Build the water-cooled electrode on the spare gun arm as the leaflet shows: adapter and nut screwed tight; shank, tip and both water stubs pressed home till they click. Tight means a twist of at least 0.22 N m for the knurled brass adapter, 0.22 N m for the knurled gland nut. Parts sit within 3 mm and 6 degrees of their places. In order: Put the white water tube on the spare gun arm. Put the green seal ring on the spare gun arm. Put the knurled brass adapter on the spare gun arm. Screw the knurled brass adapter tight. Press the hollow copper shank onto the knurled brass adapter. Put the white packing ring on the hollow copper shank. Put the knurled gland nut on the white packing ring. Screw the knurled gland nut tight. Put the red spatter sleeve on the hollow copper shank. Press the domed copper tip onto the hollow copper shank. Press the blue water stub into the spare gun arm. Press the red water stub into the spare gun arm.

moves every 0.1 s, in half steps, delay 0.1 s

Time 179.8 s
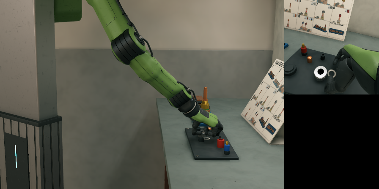C513 R563633681505592538600498491022t516521606i517573608m506544574r490540566e490543631

R500514500
R500510500
R500506500
R500506500498502501500t500500501
hold
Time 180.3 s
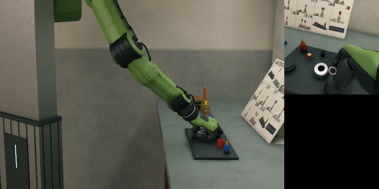C513 R563636681506592538599498490022t517522605i517573608m506544574r490540566e489546633

R502506499500500500500i499499500
hold
Rt499499502
Rt500503501i500496500
Rt500504501i501495500
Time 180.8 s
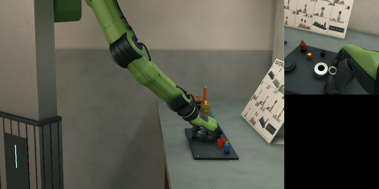C513 R563636681505592538599498490021t517522605i517572607m506544574r490540566e488546633

hold
Ri501495500
Ri500495500
Rt499502501
Rt499503501i500495500
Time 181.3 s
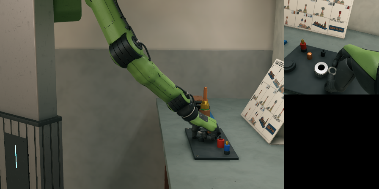C513 R562636681505592538599498490014t518525606i518565608m506544574r490540566e488546633

Rt500504501i501495500
Rt500504500i501495500
Rt499502500i500498499m500500499r500500499
Rt499503498i500496497m500500497r500500497
hold
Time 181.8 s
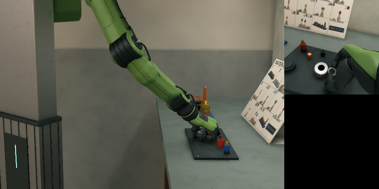C513 R562636681505592538599498490011t519527607i518563609m506544574r490540566e488546633

Rm500500497r500500497
Rm500500497r500500497
hold
Rt498502499i501495498m500500497r500500497
hold
R504504500m500500497r500501497
R504498500
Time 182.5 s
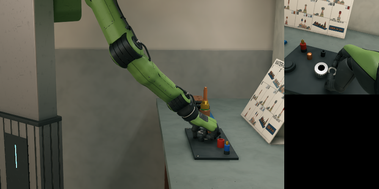C513 R562636681505592538599498490011t519527606i518563608m506544568r490540560e488546633

R504490500
R503484501500498500500i501496499m500501498r500501499
R500480500t499501499i500497499m500501500r500501500
R497480499500498500500m500500501r500500501
R500480500m500499502r500500502
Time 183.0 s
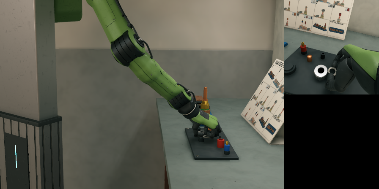C513 R563634681505592538600498490011t517528607i518564608m506544565r490542558e489544631

R500480500500498500500t500501499
R501480502500496500500
R500486500
hold
hold
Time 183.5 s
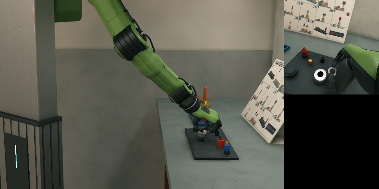C513 R563629681504592538600498493011t517527606i518564608m506544567r490542559e492539628

hold
R500492500505502502500
R501482502508502503500
R501468513501500502500
R502456528496500500500
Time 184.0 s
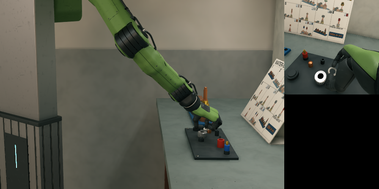C513 R563626681504591541600500492011t517527606i518564608m506544567r490542559e493537627

R503450556498506496500
R502452578503516497500
R502456591505520498500
R503456595505520496500
R506456596504518498500
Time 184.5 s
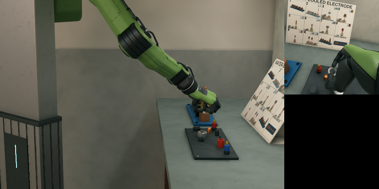C513 R564613699511591541598497481011t517527606i518563608m506544567r490542559e495538629

R506456596502516499500
R506456596501510502500
R508456595499506503500i501496498m500500501
R507458589499502503500r500499501
R506462583499498503500
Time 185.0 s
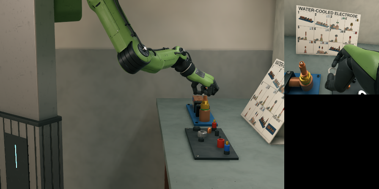C513 R567603722515590540595498470011t517527606i518563608m506544567r490542559e494553648

R503470565499496503500t500501499i500497499
R499478547499496503500
R497488523
hold
R500500500
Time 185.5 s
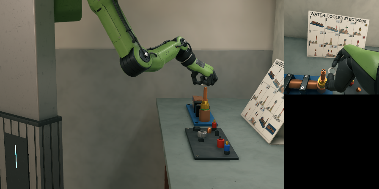C513 R567595738511591540596500473011t517527606i518563608m506544568r490541560e495559664

hold
hold
hold
hold
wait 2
R505504515500494500500
